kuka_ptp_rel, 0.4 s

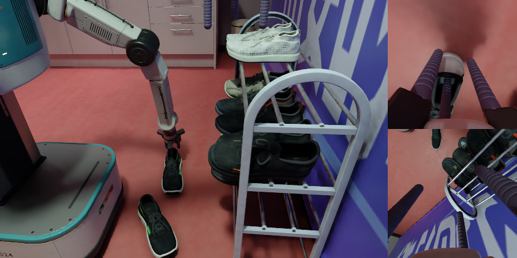R joints 139 -10 14 59 27 -94 46, 709 -52 836, 0 0 -100, 0 100 0, 116. L joints 64 4 -17 63 -2 -3 -47, 421 458 76, -3 29 -96, 81 57 15, 58. Torso joints 417. Camera 689 -682 955, -11 83 -54, 99 11 -3

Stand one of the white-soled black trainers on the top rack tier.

L: PTP_REL {A1 -1.78, A2 0.60, A3 0.24, A4 -2.87, A5 0.17, A6 -1.15, A7 0.30}
